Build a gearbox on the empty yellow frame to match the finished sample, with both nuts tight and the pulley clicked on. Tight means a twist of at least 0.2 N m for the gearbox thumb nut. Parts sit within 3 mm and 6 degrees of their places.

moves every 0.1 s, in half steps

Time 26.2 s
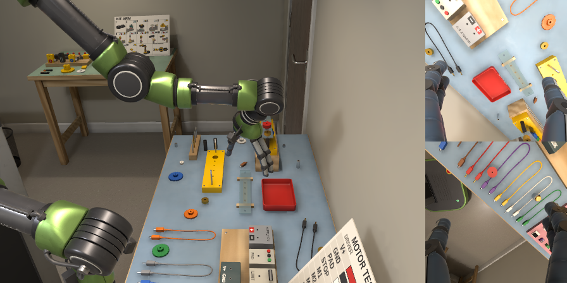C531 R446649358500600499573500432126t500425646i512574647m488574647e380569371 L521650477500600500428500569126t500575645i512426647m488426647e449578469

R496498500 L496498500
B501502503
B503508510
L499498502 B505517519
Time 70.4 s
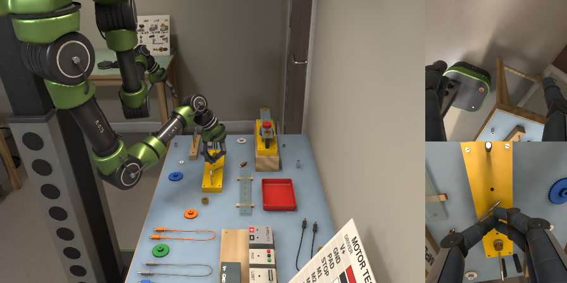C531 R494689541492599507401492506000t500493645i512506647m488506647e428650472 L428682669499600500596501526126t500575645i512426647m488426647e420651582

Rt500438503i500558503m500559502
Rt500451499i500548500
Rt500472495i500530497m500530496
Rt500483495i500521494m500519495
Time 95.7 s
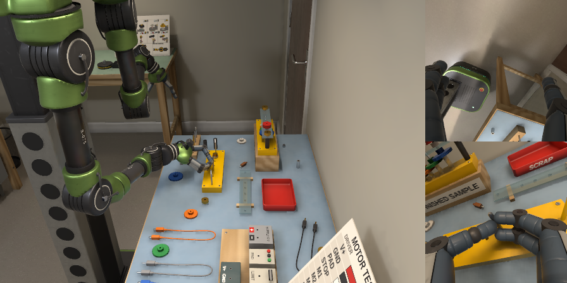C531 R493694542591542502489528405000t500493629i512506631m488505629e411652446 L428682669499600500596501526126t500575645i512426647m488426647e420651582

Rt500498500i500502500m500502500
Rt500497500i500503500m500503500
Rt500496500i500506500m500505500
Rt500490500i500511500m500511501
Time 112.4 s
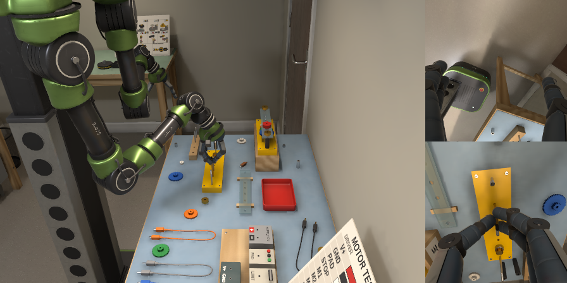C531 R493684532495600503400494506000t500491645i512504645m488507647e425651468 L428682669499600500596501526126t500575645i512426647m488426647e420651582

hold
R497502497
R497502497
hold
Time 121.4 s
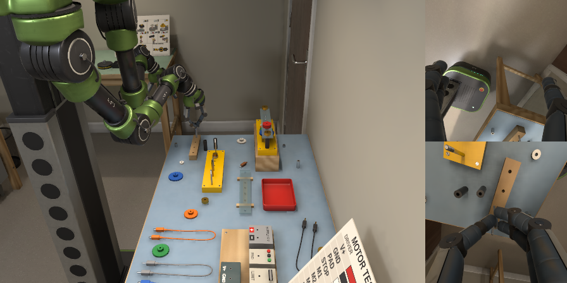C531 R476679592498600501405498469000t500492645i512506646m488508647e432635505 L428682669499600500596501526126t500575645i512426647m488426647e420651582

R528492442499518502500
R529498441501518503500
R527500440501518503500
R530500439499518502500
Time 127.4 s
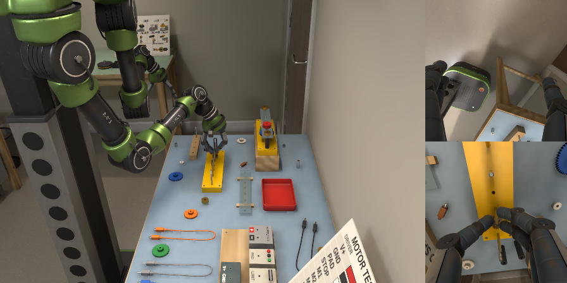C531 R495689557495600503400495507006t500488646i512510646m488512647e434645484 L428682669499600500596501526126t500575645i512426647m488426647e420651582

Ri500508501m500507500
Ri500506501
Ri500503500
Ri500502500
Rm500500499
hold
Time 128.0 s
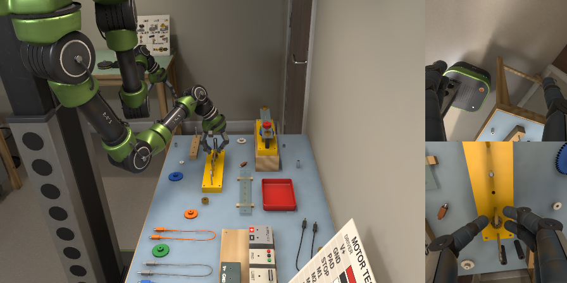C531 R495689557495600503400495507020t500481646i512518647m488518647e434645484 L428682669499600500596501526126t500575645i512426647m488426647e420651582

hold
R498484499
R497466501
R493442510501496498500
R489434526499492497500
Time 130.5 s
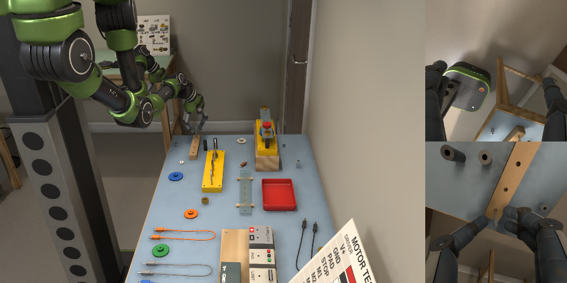C531 R475691607498600501410499456020t500481646i512518647m488518646e433626516 L428682669499600500596501526126t500575645i512426647m488426647e420651582

Rt500504500i500496500m500497500
Rt500505500i500495500m500496500
Rt500505500m500496500
Rt500505500i500495500m500496500
Rt500505500i500495500m500496500
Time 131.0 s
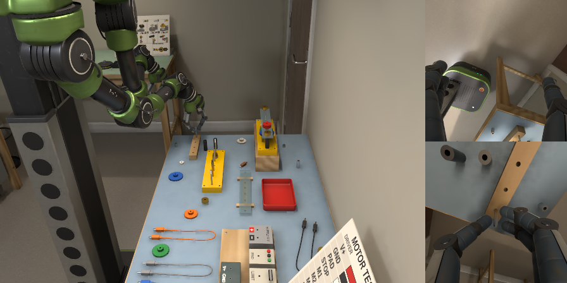C531 R475691607498600501410499456010t500486646i512513647m488514646e433626516 L428682669499600500596501526126t500575645i512426647m488426647e420651582

Rt500505500i500495500m500496500
Rt500505500i500495500m500496500
Rt500505500i500495500m500496500
Rt500504500i500495500m500495500
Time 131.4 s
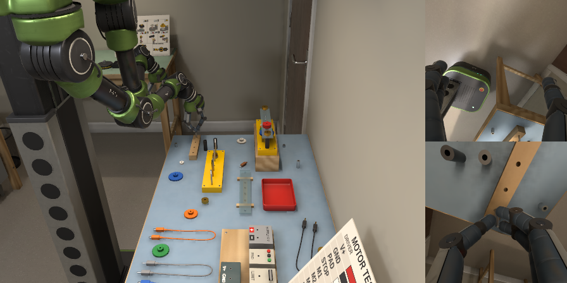C531 R475691607498600501410499456000t500492646i512507647m488510647e433626516 L428682669499600500596501526126t500575645i512426647m488426647e420651582

Rt500502499i500499499m500499499
Rt500504497i500498498m500497498
Rt500507496i500497498m500494497
hold
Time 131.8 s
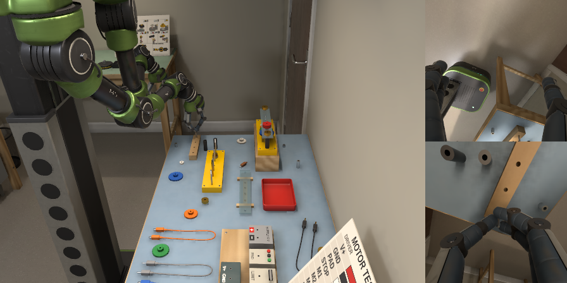C531 R475691607498600501410499456000t500494645i512505645m488510646e433626516 L428682669499600500596501526126t500575645i512426647m488426647e420651582

Rt500505498i500497499
R499498497
R499496497
R499492497
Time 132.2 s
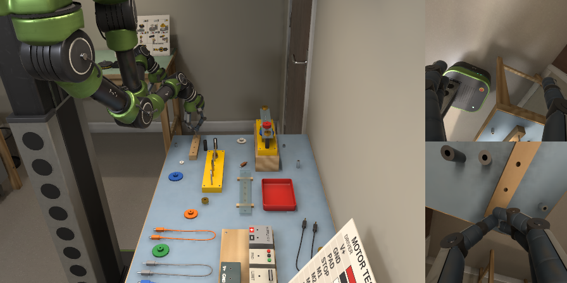C531 R475691606498600501410499456000t500494645i512504645m488509646e433626516 L428682669499600500596501526126t500575645i512426647m488426647e420651582

R499484497
R499478497
R501472498
R499470497
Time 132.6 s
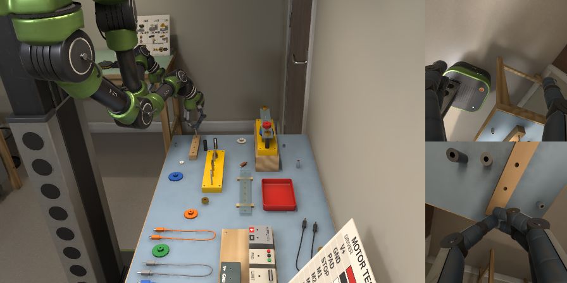C531 R475687606498600501410499456000t500494645i512504645m488509646e433626516 L428682669499600500596501526126t500575645i512426647m488426647e420651582

R499474497
R499484497
hold
hold
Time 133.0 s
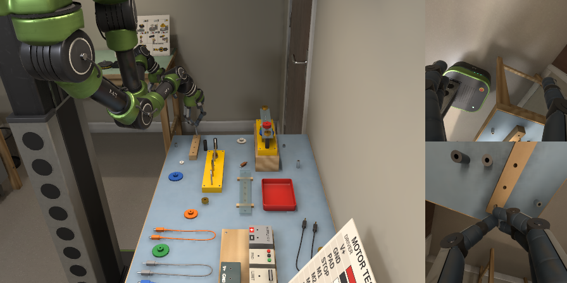C531 R475685606498600501410499456000t500494645i512504645m488509646e433626516 L428682669499600500596501526126t500575645i512426647m488426647e420651582

hold
R499486497
R500476496
R502464486500502500500
R504462471500506500500
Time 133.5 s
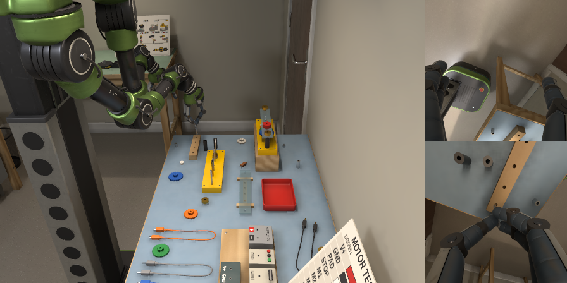C531 R475682606498600501410499456000t500494645i512504645m488509646e433627515 L428682669499600500596501526126t500575645i512426647m488426647e420651582

R508472453499512502500
R509486441501516503500
R508498433501518503500
R506500433499518502500
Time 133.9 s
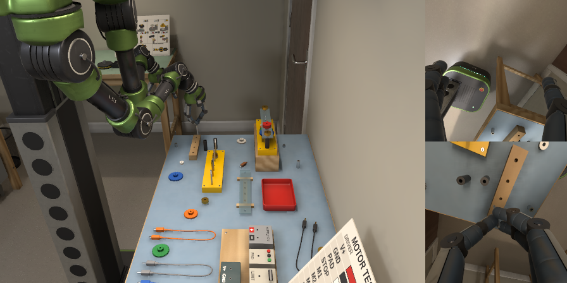C531 R477678597497600502407498464000t500494645i512504645m488509646e433632509 L428682669499600500596501526126t500575645i512426647m488426647e420651582

R508502433499518502500m500493497
R510500434499518502500
R510500432499518502500
R509500432499518502500
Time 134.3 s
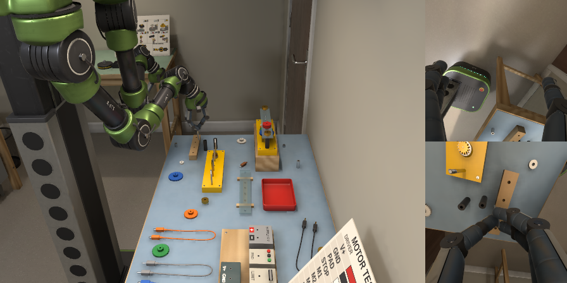C531 R478679586496600502403497474000t500494645i512504645m488509646e432638501 L428682669499600500596501526126t500575645i512426647m488426647e420651582

R509500430499516502500
R510498432500516500500
R509498432500518500500
R509500432499518502500
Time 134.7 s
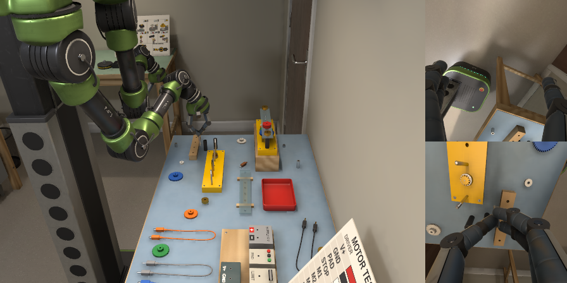C531 R480679574496600503401497484000t500494645i512504645m488509646e431642493 L428682669499600500596501526126t500575645i512426647m488426647e420651582

R509500430499518502500
R509498432501518503500
R510498432502518501500
R510498432499518502500
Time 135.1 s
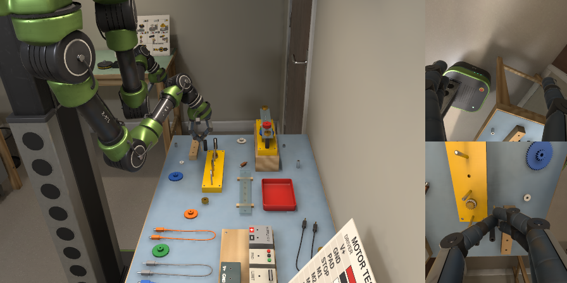C531 R482679562495600504400495495000t500494645i512504645m488509646e430646485 L428682669499600500596501526126t500575645i512426647m488426647e420651582

R518500436499516502500
R525502439499514502500
R539510452500510500500
R550514466500508500500
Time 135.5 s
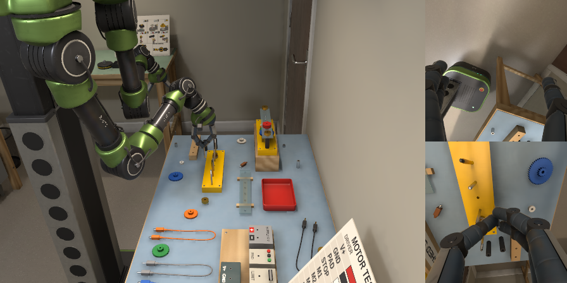C531 R486679552495600504400494504000t500494645i512504645m488509646e429648479 L428681669499600500596501526126t500575645i512426647m488426647e420651582

R549518478
R541520487
R522520495
R508518497
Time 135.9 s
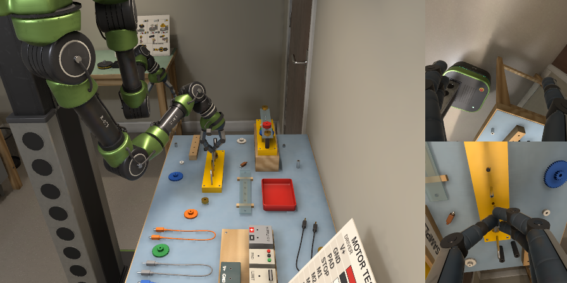C531 R494683549494600504400494506000t500494645i512504645m488509646e432647479 L428682669499600500596501526126t500575645i512426647m488426647e420651582

R501512498
hold
hold
hold
R498500499
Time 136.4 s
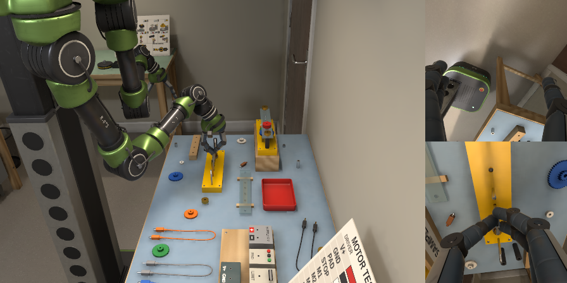C531 R494685549495600504400494506000t500494645i512504645m488509646e431647479 L428682669499600500596501526126t500575645i512426647m488426647e420651582

R500502500
R500504500499500502500
R501504498
R501504498500500504500
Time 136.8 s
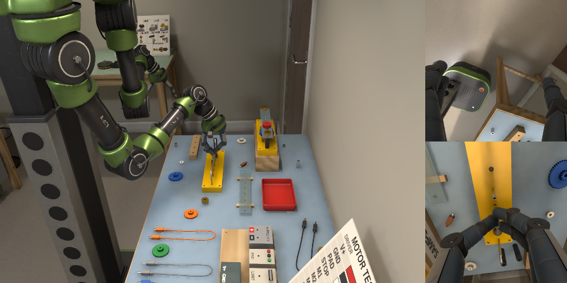C531 R495685549494600504400494506000t500494645i512504645m488509646e432647479 L428682669499600500596501526126t500575645i512426647m488426647e420651582

hold
Rt500504499m500493497
hold
hold
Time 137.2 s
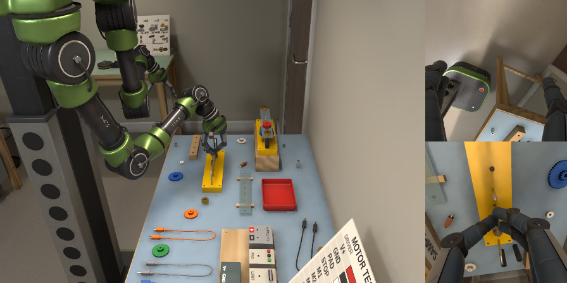C531 R495686549492600504401492506000t500494645i512504645m488509646e432647479 L428682669499600500596501526126t500575645i512426647m488426647e420651582

R499502497
R499504497
R499504497
R499502497
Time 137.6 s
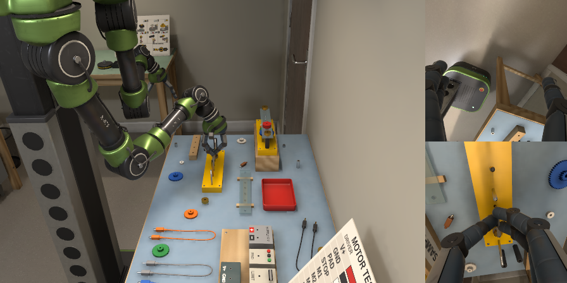C531 R495686549492600504401492506000t500494645i512504645m488509646e432647479 L428682669499600500596501526126t500575645i512426647m488426647e420651582

hold
hold
hold
R499502497
R500502496
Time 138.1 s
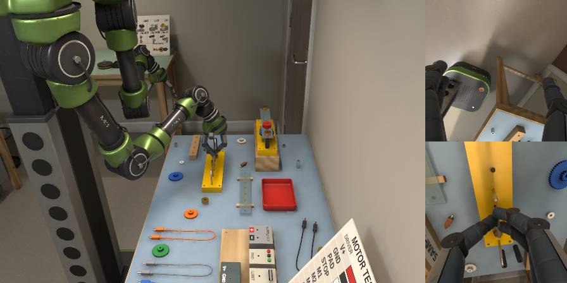C531 R495686549492600504401492506000t500494645i512504645m488509646e432647479 L428682669499600500596501526126t500575645i512426647m488426647e420651582

hold
R500502496
hold
hold
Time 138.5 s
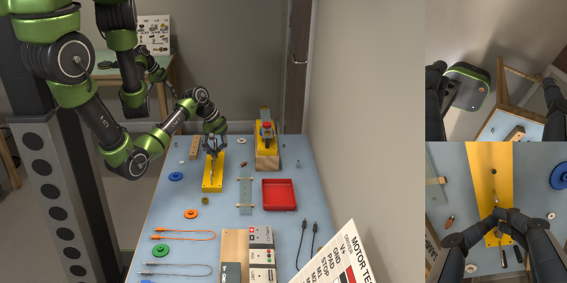C531 R495686548492600504401492506000t500494645i512504645m488508646e432647479 L428682669499600500596501526126t500575645i512426647m488426647e420651582

hold
R498500499
R496496498
hold
R498494499
hold
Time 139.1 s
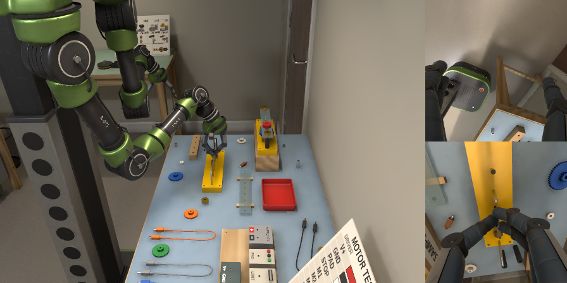C531 R495686548492600504401492506000t500494645i512504645m488508646e432647479 L428682669499600500596501526126t500575645i512426647m488426647e420651582

hold
hold
hold
R496498498496500498500
R496498498495500496500
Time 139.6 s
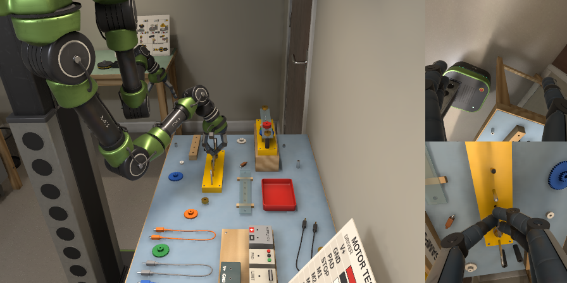C531 R495686549492600504401492506000t500494645i512504645m488508646e432647479 L428681669499600500596501526126t500575645i512426647m488426647e420651582

R496498500494500495500
R497498501494500495500
R497498503494500495500
R497498501495500496500
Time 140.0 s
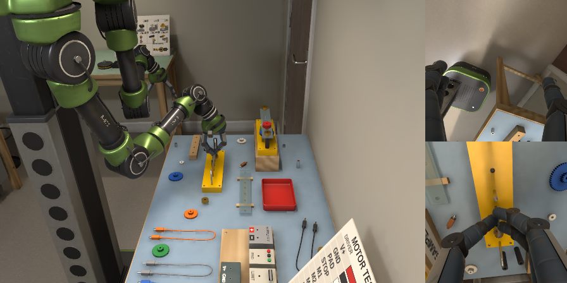C531 R495686549495600500400495507000t500494645i512504645m488508646e432647480 L428682669499600500596501526126t500575645i512426647m488426647e420651582

R497498501497500497500
hold
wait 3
R497500497
hold
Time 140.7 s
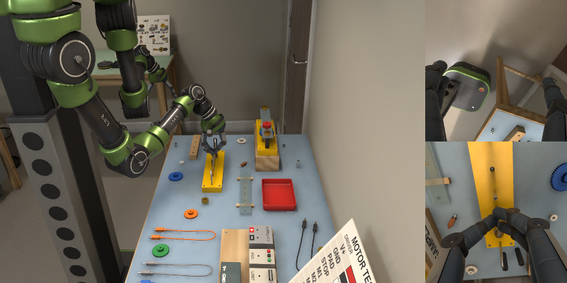C531 R495685549497600498400497507000t500494645i512504645m488508646e432647481 L428682669499600500596501526126t500575645i512426647m488426647e420651582

R497502497
Rt500505498i500497499
hold
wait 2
R498500499
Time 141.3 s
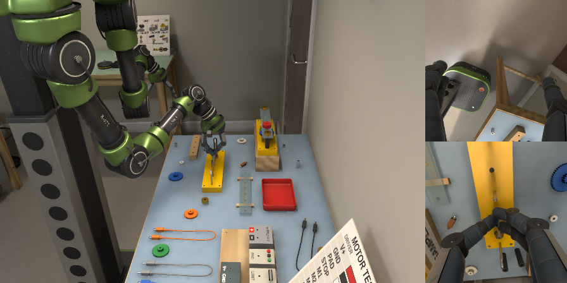C531 R495686549497600498400497507000t500494645i512503645m488508646e432647481 L428682669499600500596501526126t500575645i512426647m488426647e420651582

R501502498
R500502500
R500502500
hold
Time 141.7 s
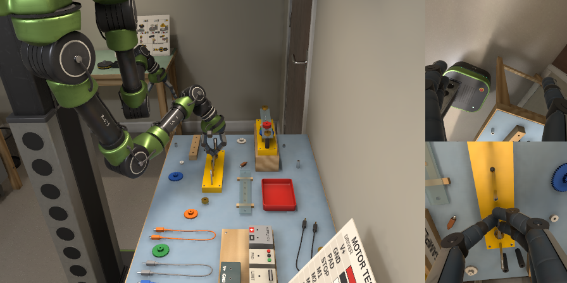C531 R495686549497600498400497507000t500494645i512503645m488508646e432647481 L428682669499600500596501526126t500575645i512426647m488426647e420651582

hold
hold
R497500497
R496502498
R498504499
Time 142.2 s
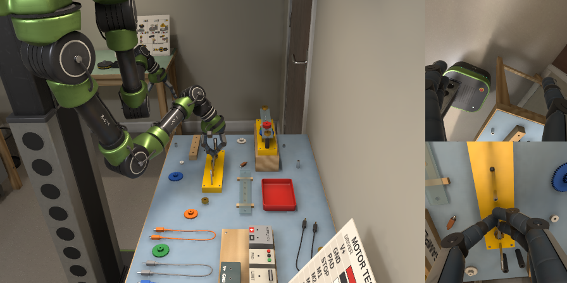C531 R495687549497600498400497507000t500494645i512503645m488508646e432647481 L428682669499600500596501526126t500575645i512426647m488426647e420651582

R498504499
hold
hold
hold
R498502499
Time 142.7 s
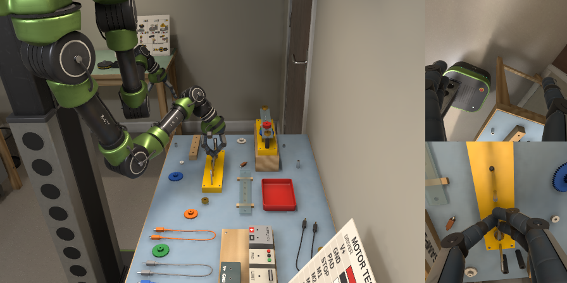C531 R495687549497600498400497507000t500494645i512503645m488508646e432647481 L428682669499600500596501526126t500575645i512426647m488426647e420651582

R498504499
R499506497
R499504497
R499504497
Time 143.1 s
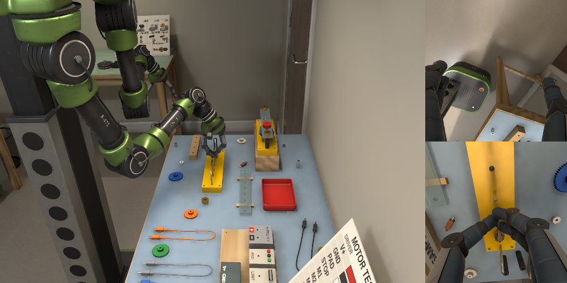C531 R495688549497600498400497507000t500494645i512503645m488508646e432647480 L428682669499600500596501526126t500575645i512426647m488426647e420651582

R499504497
hold
hold
hold
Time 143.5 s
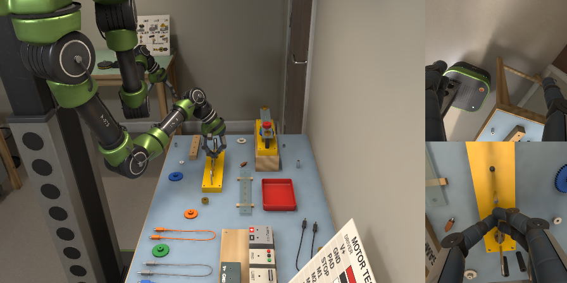C531 R495689549497600498400497507000t500494645i512503645m488508646e432647480 L428682669499600500596501526126t500575645i512426647m488426647e420651582

Ri500498499m500496499
Rt500502500i500499500m500498500
Rt500499500i500501500m500501500
Rt500498500i500502500m500502499
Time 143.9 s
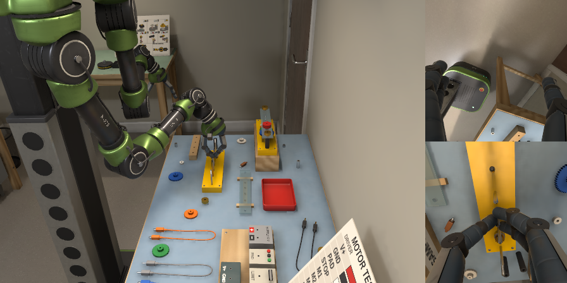C531 R495689549497600498400497507000t500493646i512504646m488510646e432647480 L428682669499600500596501526126t500575645i512426647m488426647e420651582

Rt500496499i500504499m500503499
Rt500495500i500505500m500504500
Rt500489500i500511501m500510501
Ri500511501m500507500
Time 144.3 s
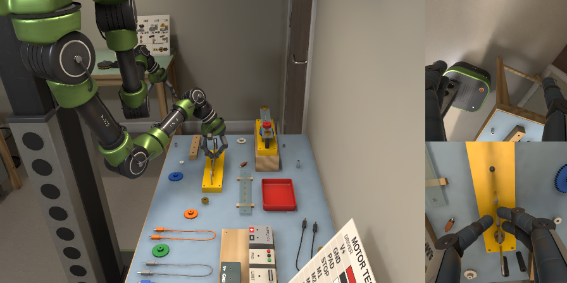C531 R495689549497600498400497507012t500485646i512511646m488516646e432647480 L428682669499600500596501526126t500575645i512426647m488426647e420651582

Ri500508501m500503500
hold
hold
Ri500501500
Rm500500501
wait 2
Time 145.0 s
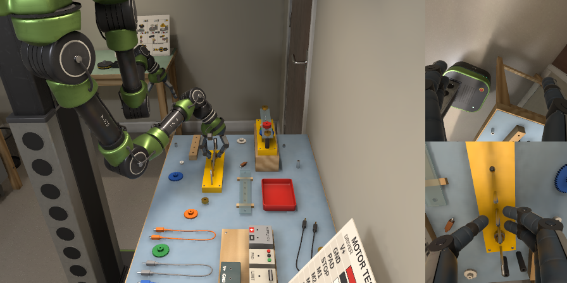C531 R495689549497600498400497507020t500481645i512517646m488518647e432647480 L428682669499600500596501526126t500575645i512426647m488426647e420651582

R498496499 L499494497
R498482499e501482503 L499482497e500484500
R498464499e501464503 L498462499e500466500
R499446497e501450503 L498446499e499450502
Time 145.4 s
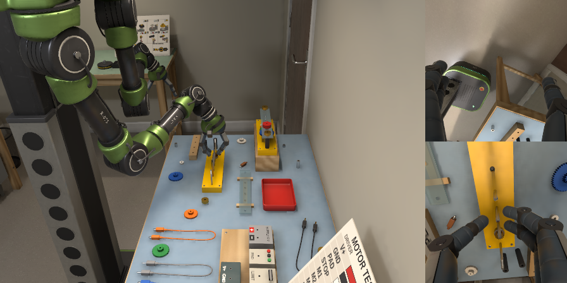C531 R495685549497600498400497507020t500481645i512518646m488518647e432645480 L429678669499600500596501526126t500575645i512426647m488426647e420648582

R497436497e501446503 L496436498e499446502
R497436497e501446503 L497436497e499446502
R498442499e501446503 L498442499e499448502
R498452499e501448503 L498452499e500448500
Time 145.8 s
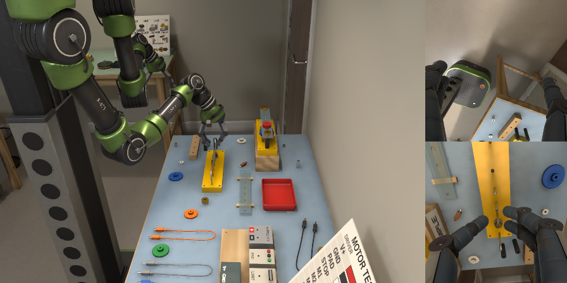C531 R495675549497600498400497507020t500481645i512518646m488518647e432635480 L428667669499600500596501526126t500575645i512426647m488426647e420639582

R498466499e500452500 L498466499e500454496
hold
L499492497
hold
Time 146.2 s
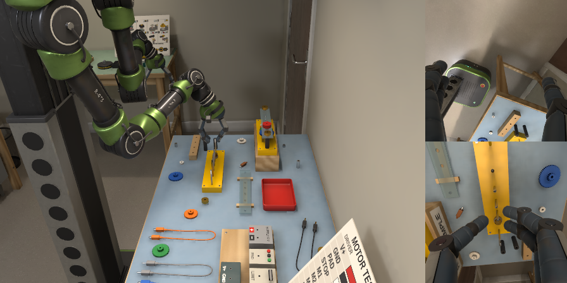C531 R495672549497600498400497507020t500481645i512518646m488518647e431629480 L428664669499600500596501526126t500575645i512426647m488426647e420633582

hold
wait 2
R503498477500504500500t500497500i500503500m500503500
R508500453500510500500
R512502420500520500500
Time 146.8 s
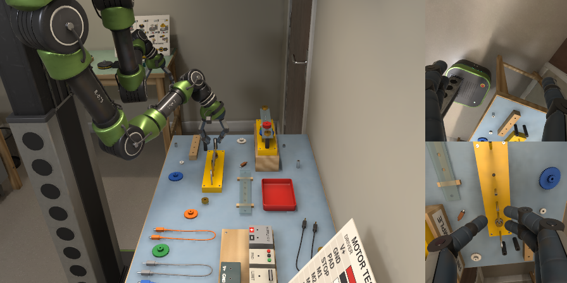C531 R495672546497600498400497509024t500479646i512519646m488520647e431630479 L428664669499600500596501526126t500575645i512426647m488426647e420633582

R516502395499526497500
R515500382499530497500
R516498380498530499500
R516498380498530499500
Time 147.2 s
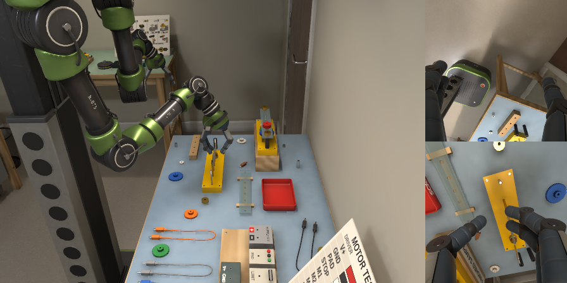C531 R498672527497600499403498525026t500478646i512520646m488521647e427633469 L428664669499600500596501526126t500575645i512426647m488426647e420633582

R516500380498532499500
R515502378498532499500
R513504377499532497500
R508506374499530497500
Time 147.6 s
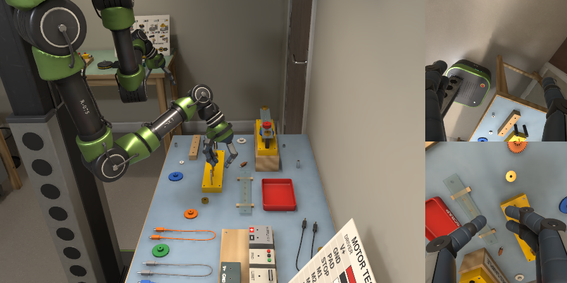C531 R501672506497600499410498543026t500478646i512520646m488521647e422634460 L428664669499600500596501526126t500575645i512426647m488426647e420633582

R503508375498530499500
R499506379498532499500
R496504382498532499500
R489504381498532499500
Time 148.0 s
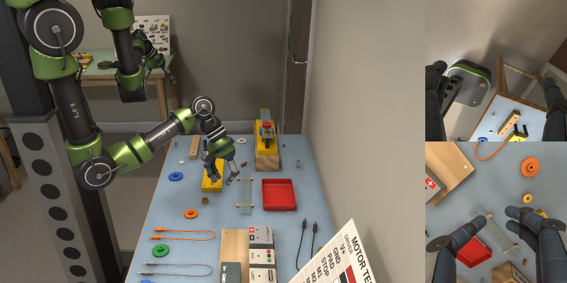C531 R502674485498600499420498559026t500478646i512520646m488521647e416635454 L428664669499600500596501526126t500575645i512426647m488426647e420633582

R484504379498532499500
R476504378498532499500
R471504378499532497500
R467504378499532497500
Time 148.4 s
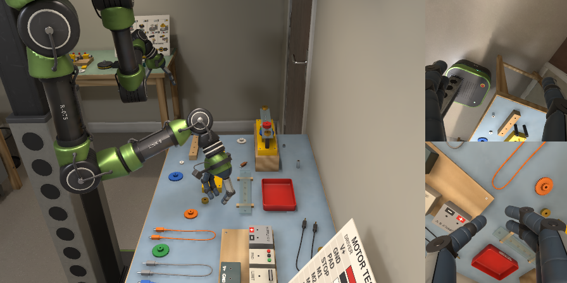C531 R499674464498600500432499574026t500478646i512520646m488521647e407635451 L428664669499600500596501526126t500575645i512426647m488426647e420633582

R462508378498532499500
R458512383498532499500
R457514386498530499500
R452512391496530498500
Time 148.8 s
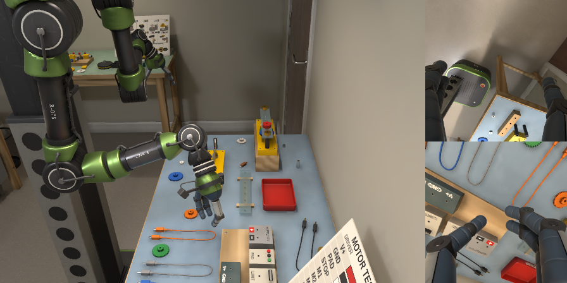C531 R492676444499600500448499585026t500478646i512520646m488521647e399634452 L428664669499600500596501526126t500575645i512426647m488426647e420633582

R448510391496530498500
R445510392498530499500
R445512392498530499500
R445512392498530499500
